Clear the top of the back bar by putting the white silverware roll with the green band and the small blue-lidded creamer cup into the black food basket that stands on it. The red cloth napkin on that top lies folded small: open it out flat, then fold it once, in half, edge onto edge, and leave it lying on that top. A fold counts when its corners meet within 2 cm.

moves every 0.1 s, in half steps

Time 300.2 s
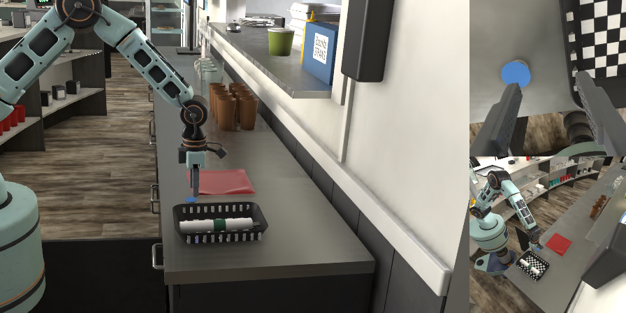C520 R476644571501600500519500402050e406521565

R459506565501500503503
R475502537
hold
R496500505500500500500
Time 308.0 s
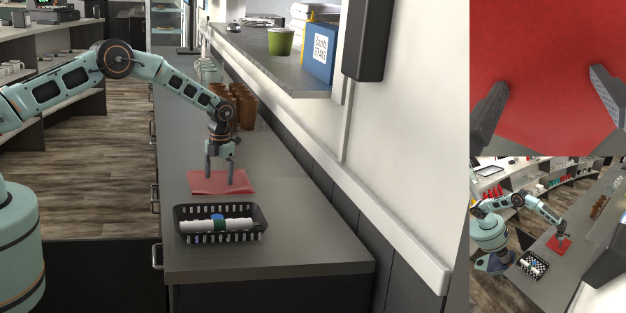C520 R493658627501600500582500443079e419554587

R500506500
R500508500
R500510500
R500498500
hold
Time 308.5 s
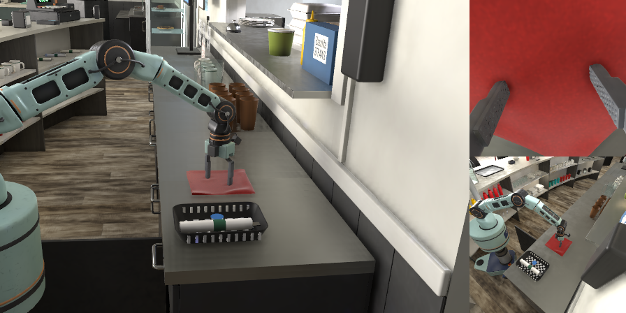C520 R493658628500600501582500443079e419555587

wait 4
R498502499
R497504501500502500500
R491504511499514502500
R483504525499530502500
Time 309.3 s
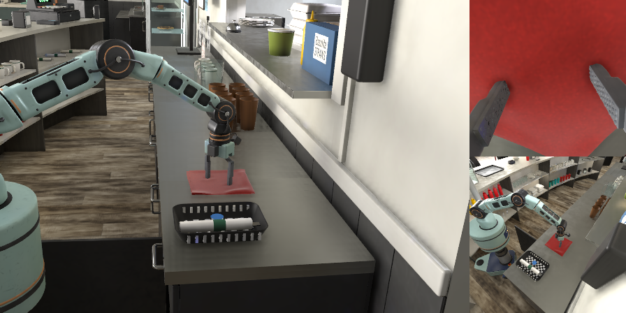C520 R493658628500600500581500442079e419555588

R472504538499546502500
R467504547500558500500
R462504551500564500500
R462504553500566500500
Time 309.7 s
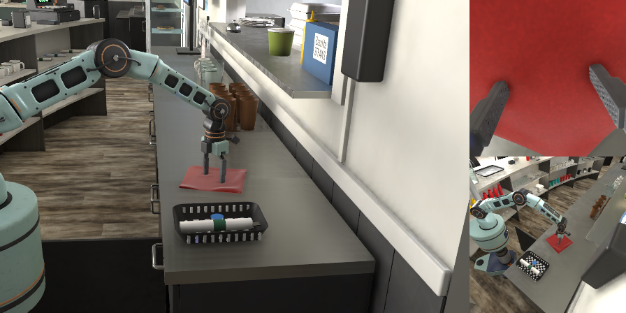C520 R488658635500600500561500421079e415555593

R461504555501566503500
R461502555502566501500
R462502553500566500500
R461504555500566500500
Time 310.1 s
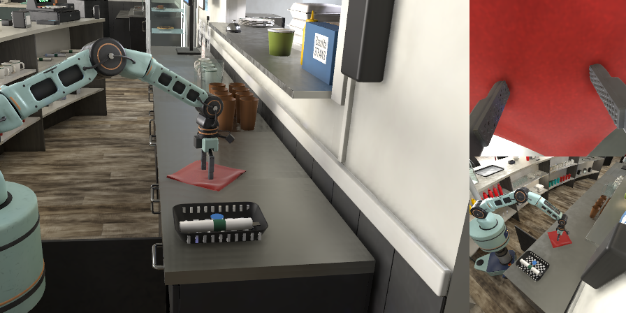C520 R482658643500600500528500404079e409556599

R461504555500566500500
R463504556502568501500
R461504555502568501500
R461504555502566501500
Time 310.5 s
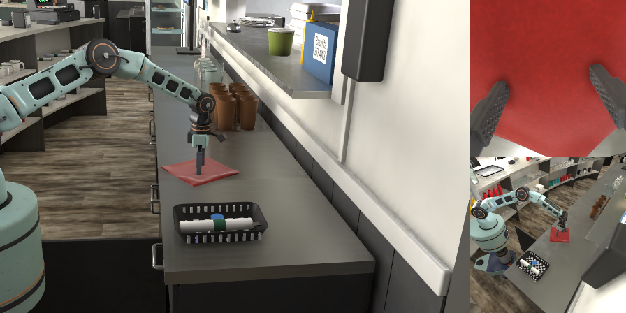C520 R476658652500600500490500400079e404558605

R461504555502566501500
R463504554502566501500
R466504548502558501500
R472504540500548500500
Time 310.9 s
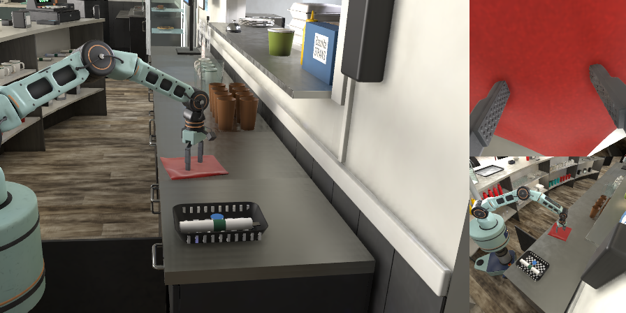C520 R470658660500600500455500411079e399561610

R482504527500532500500
hold
R496504505502506501500
hold
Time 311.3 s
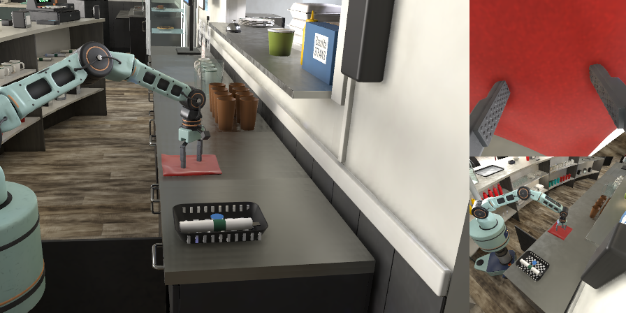C520 R468658664500600500444500417078e397562612

hold
hold
R497480501
R493460506500504500490
R475452522498524499490
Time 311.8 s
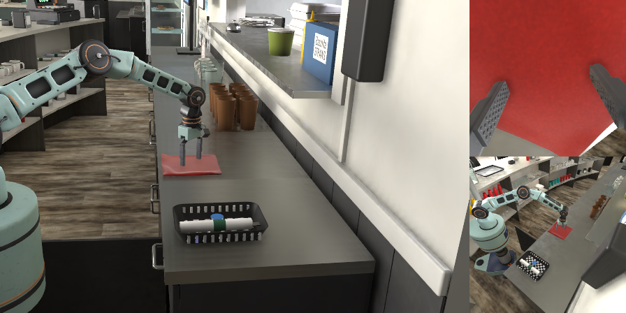C520 R467655664500600500443500418079e397561611

R457460538495548496471
R435480555492570494500
R426490564490582493468
R422496564490584493500
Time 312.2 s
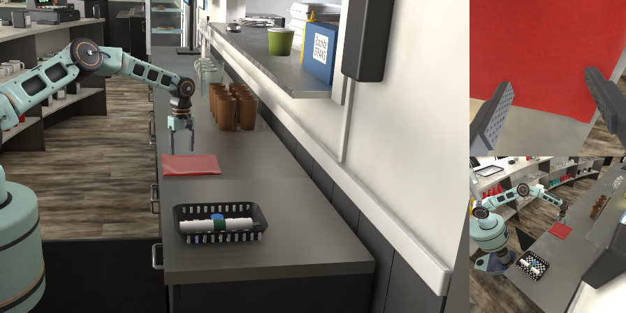C520 R457651673502600495416499446061e389561616

R425500561490578493462
R438500552492564494500
R454500537493548497500
R473500521496528498500
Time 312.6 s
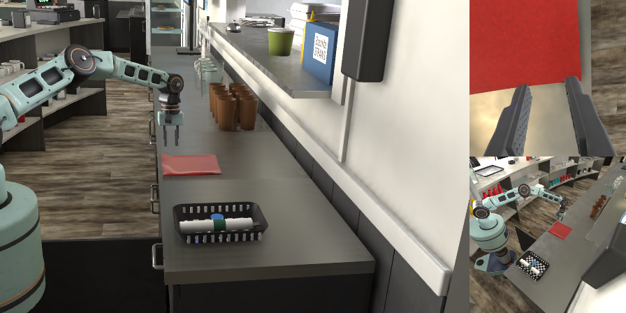C520 R447651681502599489402500479030e382567621

hold
R495500502500504500500
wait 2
R500498500
R501508498
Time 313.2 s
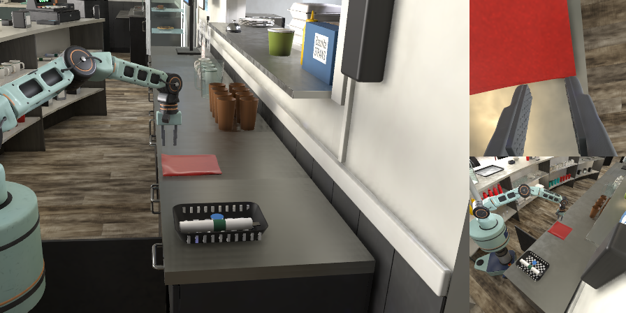C520 R446651682502599489402500482030e382568622

R505524493
R507542490
R507548488
R507546490
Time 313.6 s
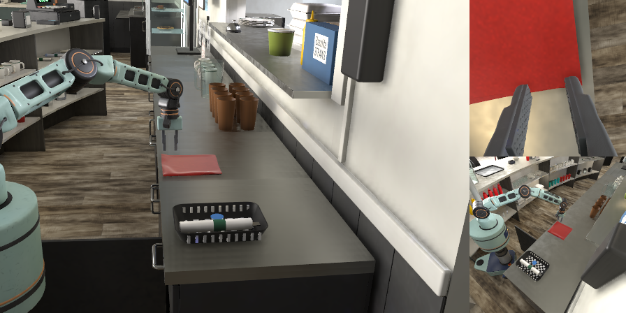C520 R447657680502599489402500482030e382570622

R503536493
R502526496
hold
hold
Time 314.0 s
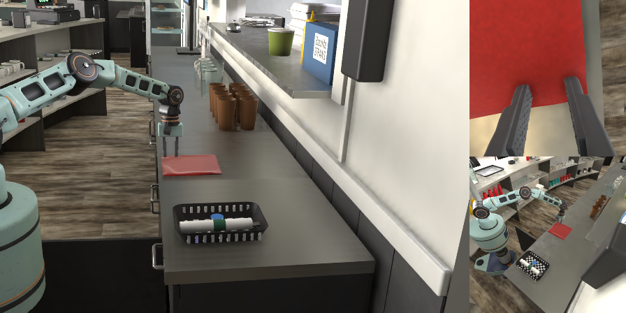C520 R447661680502599489402500482030e383572622

hold
R500504500498500499500
R500506500498500499491
hold
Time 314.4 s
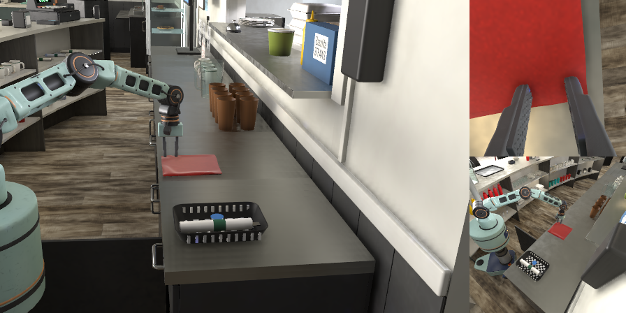C520 R447661680503599488402500482030e383573622

hold
hold
hold
hold
hold
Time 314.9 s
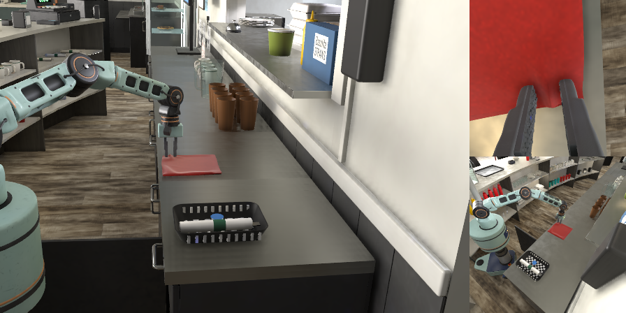C520 R447662680503599488402500482021e383573622

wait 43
R498502499500500500493
R498504499
R498506499500500500490
R501508498500500500490
R501508498500500500492
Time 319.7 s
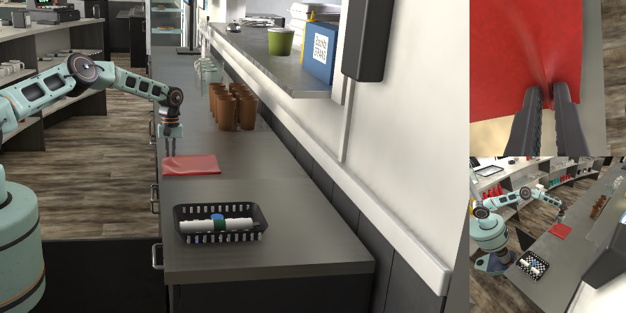C520 R447663680503599488402500482007e383573623

R501508498500500500495
R501508498
R501510498
hold
R501512498
Re496512505
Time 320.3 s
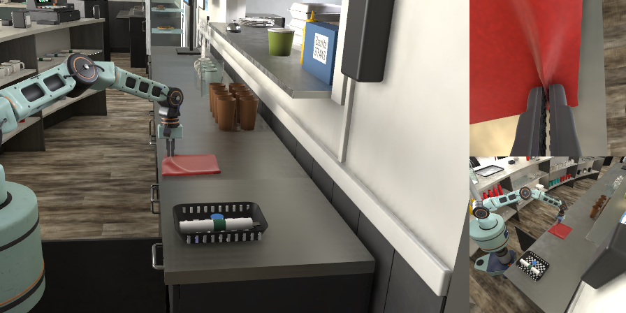C520 R447663679503599489402500482004e383574623

hold
hold
hold
hold
hold
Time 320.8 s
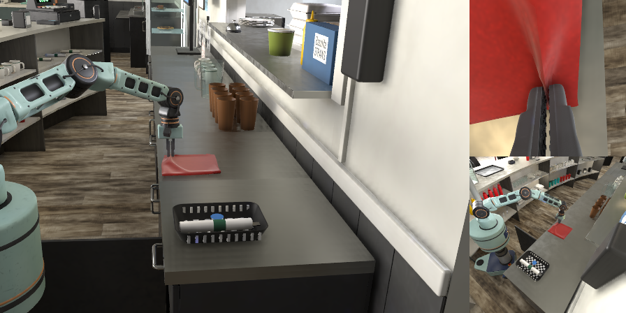C520 R447663680503599489402500482004e382574623

R501494494
R501478492
R502464490
R501456492
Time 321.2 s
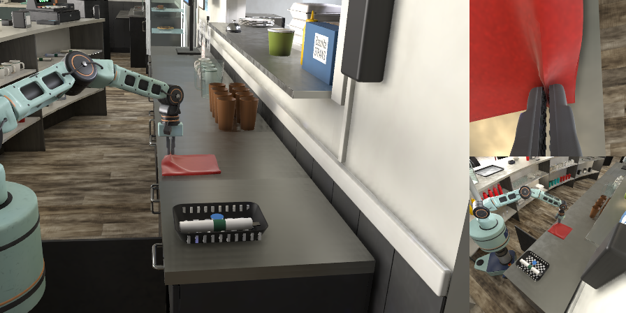C520 R448660678503599488402500482004e382572623

R501466494
R500482496
hold
hold
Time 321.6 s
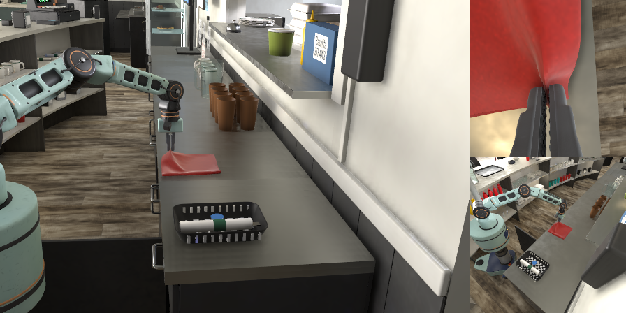C520 R448657678502599488402500482004e381569622

hold
hold
R498512504
R497522507
R495532511
